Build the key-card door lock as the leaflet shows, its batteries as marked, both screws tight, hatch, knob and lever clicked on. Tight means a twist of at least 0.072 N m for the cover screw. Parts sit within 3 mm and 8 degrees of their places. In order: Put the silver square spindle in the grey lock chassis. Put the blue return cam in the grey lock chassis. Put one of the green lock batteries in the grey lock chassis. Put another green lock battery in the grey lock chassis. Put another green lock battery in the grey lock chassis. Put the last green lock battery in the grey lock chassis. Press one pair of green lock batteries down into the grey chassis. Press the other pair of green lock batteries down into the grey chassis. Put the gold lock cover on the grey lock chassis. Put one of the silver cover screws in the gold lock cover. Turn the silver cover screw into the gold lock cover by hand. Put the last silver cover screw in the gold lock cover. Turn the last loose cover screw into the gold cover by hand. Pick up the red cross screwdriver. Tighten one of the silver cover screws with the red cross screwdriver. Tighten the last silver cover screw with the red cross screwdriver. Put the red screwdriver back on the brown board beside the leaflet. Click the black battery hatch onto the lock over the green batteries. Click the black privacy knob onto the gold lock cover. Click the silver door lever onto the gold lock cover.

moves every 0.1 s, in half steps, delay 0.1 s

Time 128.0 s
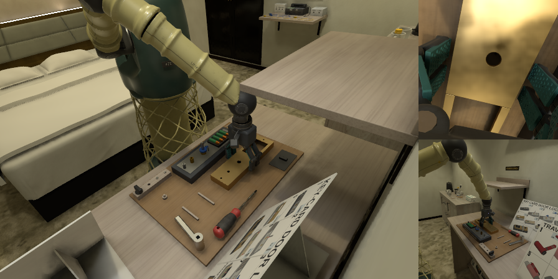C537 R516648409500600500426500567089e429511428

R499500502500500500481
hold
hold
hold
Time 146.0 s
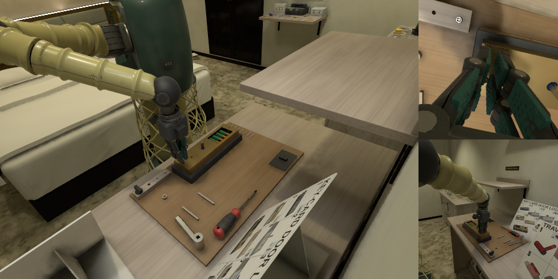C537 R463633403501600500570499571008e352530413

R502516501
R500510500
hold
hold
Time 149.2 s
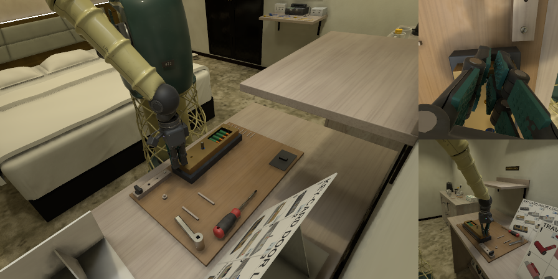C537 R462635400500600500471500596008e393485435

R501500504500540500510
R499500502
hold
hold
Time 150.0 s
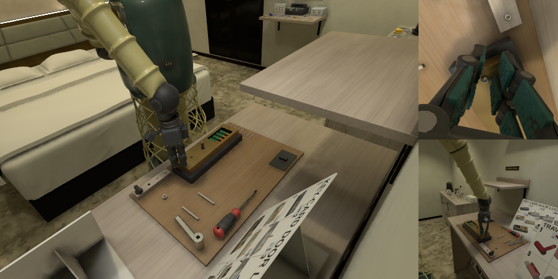C537 R462635400500600500476500597018e393485435

R505502487500398500500e439546457
R509500488500388500500e437552456
R512500491500386500495e444554461
R513500494500386500500e453552466
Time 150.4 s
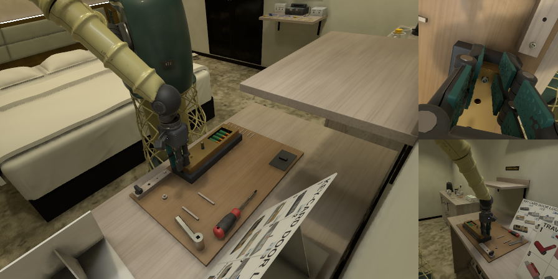C537 R463635397500600500413500549018e381496426

R514500497500386500500e460550469
R515500499500388500500e466546471
R514500503500390500500e471544475
R512500507500392500500e475540480
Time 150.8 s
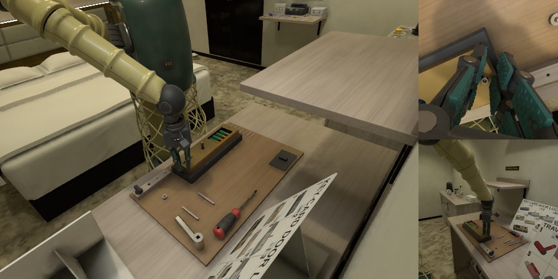C537 R466635396500600500406500466016e373506420

R512500509500392500500e479540482
R511500510500392500500e478536484
R509500512501392498500e479532486
R505500515501390498500e479530488
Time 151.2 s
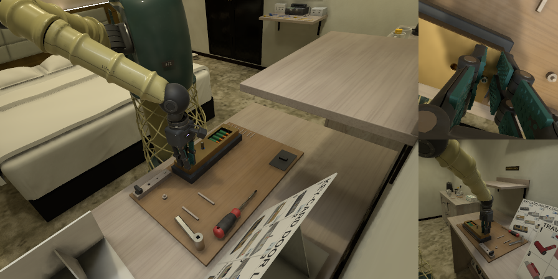C537 R469635398500600500461500408016e368514416

R503500514500390500500e479530488
R499502515500394500500e481530489
R498502512500396500500e477524492
R495500513500396500500e479524493
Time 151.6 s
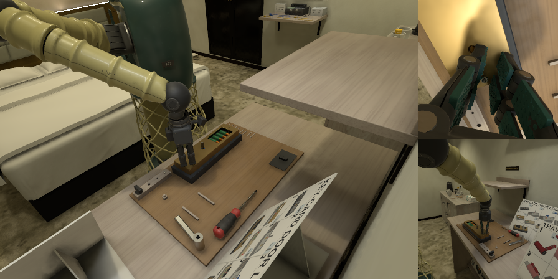C537 R469635401500600500541500409016e364520414

R491500512500396500500e477524494
R490500509500396500500e476522496
R489502507500396500500e476522496
R490500505500398500500e476522496
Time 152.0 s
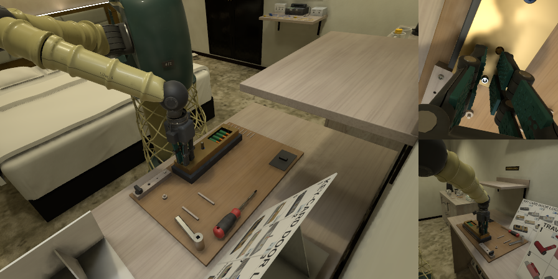C537 R467636403500600500594500465016e359525413

R487500502500398500500e474520497
R487500500500398500500e475520497
R488500498500400500500e482520498
R491500495500402500500e482518498
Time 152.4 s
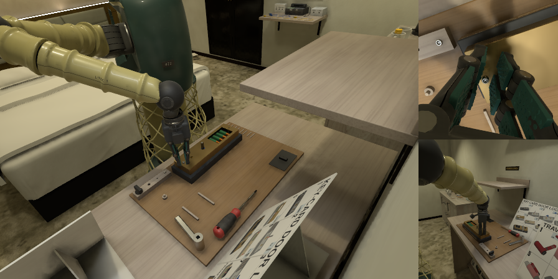C537 R464636404500600500591500541016e354530412

R491500495500410500500e484516498
R491500495500424500500e485514499
R495500496500448500484e492510499
R501498498500476500500
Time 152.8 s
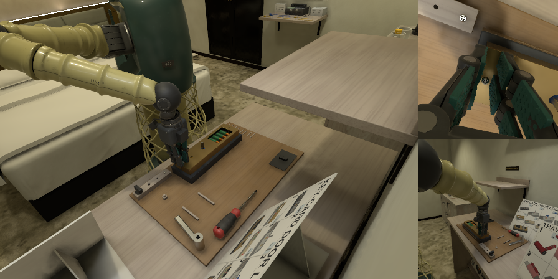C537 R462636403500600500556500583016e351533412

hold
hold
R500500500
hold
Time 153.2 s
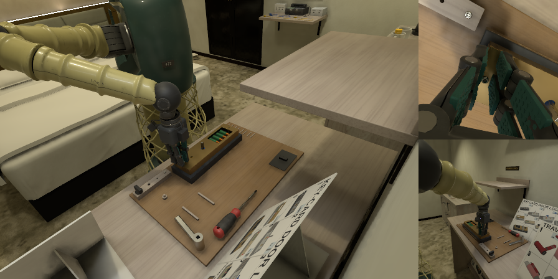C537 R463635403500600500554500584008e351533412

hold
hold
R502500501500512500500
R503500503500534500500
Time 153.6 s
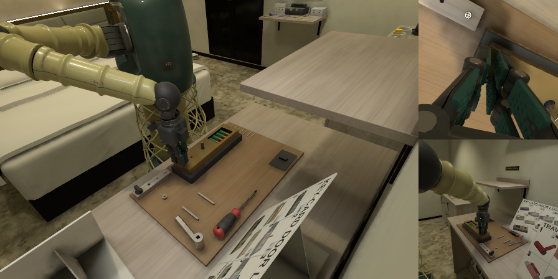C537 R463635403501600500556500583008e351533412

R506500506500560500500e508490501
R509500505500584500500e515488501
R511500506500596500500e516484502
R513500505500602500500e521482501
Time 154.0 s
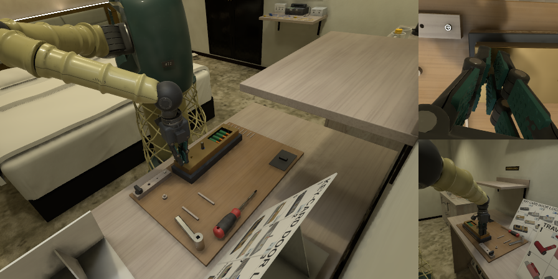C537 R465636404500600500592500538008e354530412

R515500501500602500500e523482502
R513500498500600500500e523482502
R514500497500602500500e522480504
R513500494500602500500e522478504
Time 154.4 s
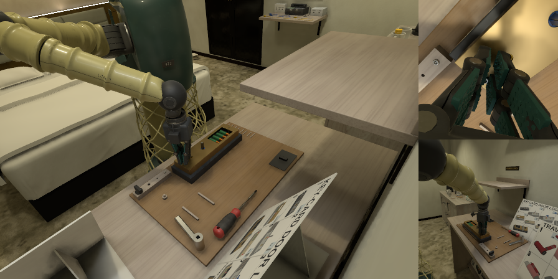C537 R467636403500600500593500462008e359525413

R512500491498604499500e521478506
R510500491498606499500e521476506
R509500488498606499500e521476507
R505500487500606500500e521474507
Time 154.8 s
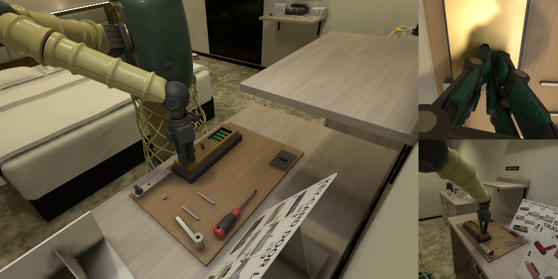C537 R469636401500600500537500407008e364521414

R503500486500606500500e520472509
R501500485498606499500e519470511
R498500487497606501500e519470511
R496500488497610501500e521466514
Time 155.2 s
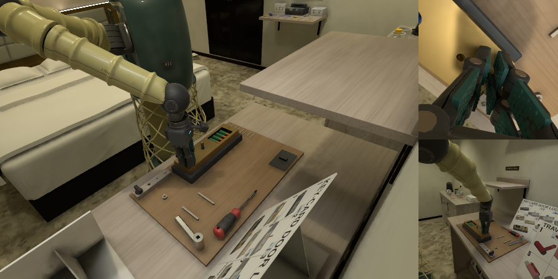C537 R469636398500600501459501409008e368515416

R493500489499610502500e522462516
R491500490500610500500e523460519
R488500493497612501500e525458520
R487500495497612501500e528456523
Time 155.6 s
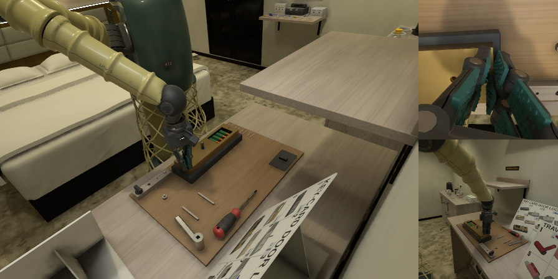C537 R466636396501600500404501471008e372507420

R487500500499610502500e533452527
R487500502501610503500e538452529
R487500506501612503500e544450531
R488500509499614502500e551448535
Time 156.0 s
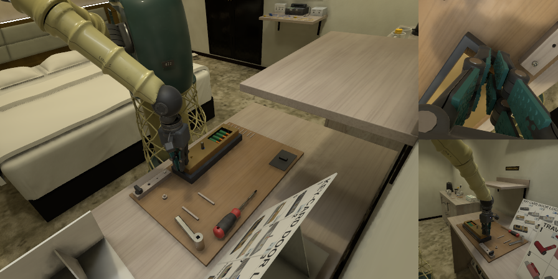C537 R463636397501600501415500552008e379497425

R490498509499604502500e553452536
R495498509501580503500e545464529
R496498505501550503514e531478520
R499498502499522502510
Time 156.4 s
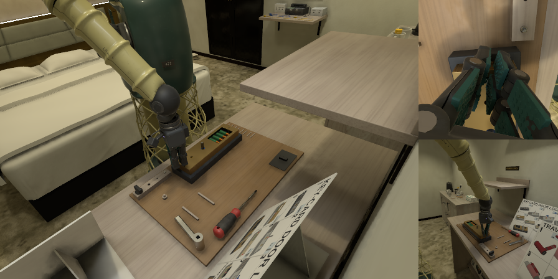C537 R462636399500600500460500592009e388489432

hold
hold
hold
hold
R501500498500472500500
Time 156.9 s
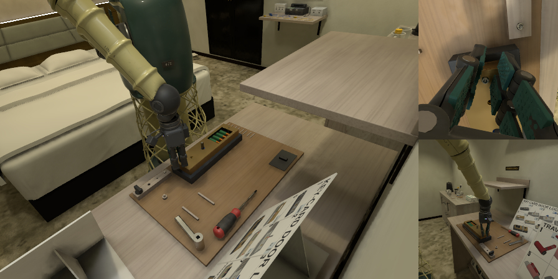C537 R462635399500600500463500593018e389488432

R504500495500440500503e463528474
R507500492500416500500
R510500489500398500497e449550465
R513500492500390500500e452556463
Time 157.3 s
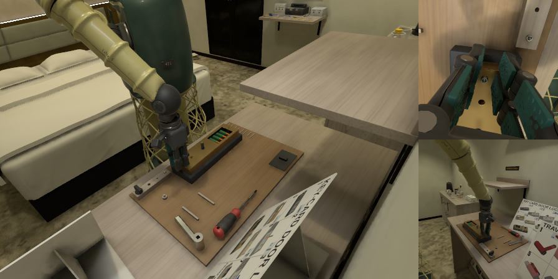C537 R463635397500600500423500564020e380496426

R514500497500390500500e458550468
R515500499500388500500e467546473
R515502501500388500500e473546475
R513500505500390500500e476542478
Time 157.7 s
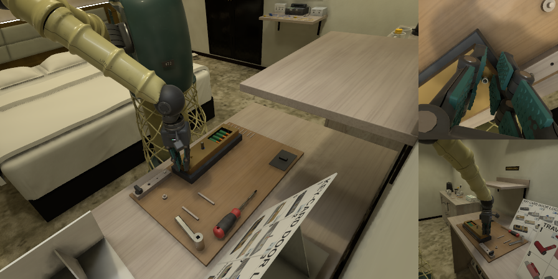C537 R466635396500600500401500484016e373507420

R512500509500392500500e479538482
R509500510500394500500e480536484
R509500512500392500500e481532487
R508500513500392500500e481532487
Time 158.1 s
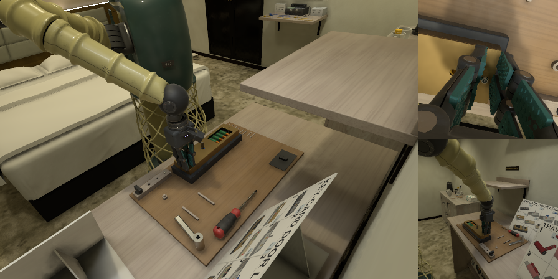C537 R468635398500600500445499417016e368514416

R503500514500394500500e481530489
R501500515500394500500e481530489
R497500514500394500500e480526491
R495500513500394500500e479524493
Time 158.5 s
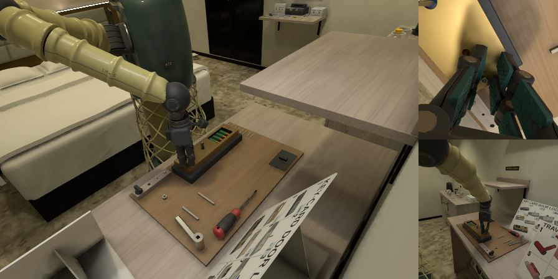C537 R469635400500600499523500403016e364521414

R493500512500394500500e479524494
R492500510500394500500e479524494
R489500507502394501500e481522495
R487500506502396501500e478520496
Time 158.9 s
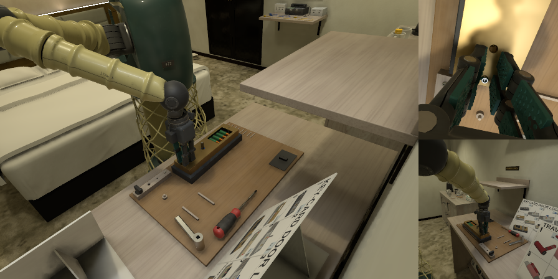C537 R468636403500600500586500449016e359525413

R488500504500398500500e474522497
R489500502500398500500e475520497
R488500498500400500500e477518498
R489500496500402500500e477518498
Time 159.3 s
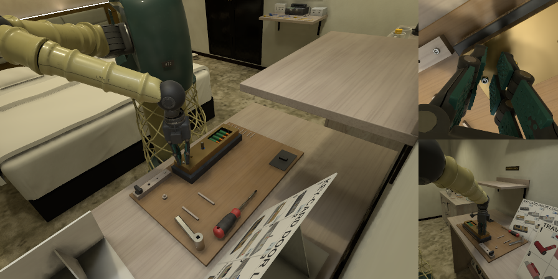C537 R465636404500600500597500524016e354530412

R489500494500402500500e482518498
R492500493500412500500e484516498
R496500494500426500484e490512498
R497500497500452500500
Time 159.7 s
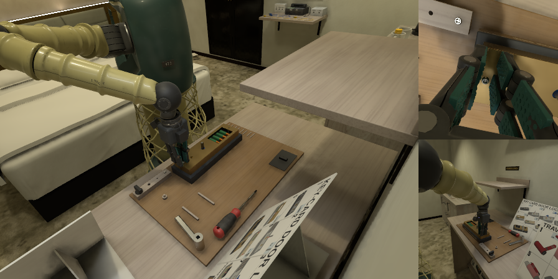C537 R463636403500600500559500581016e351533412

R499500497500480500500
hold
hold
R501500503500520500500
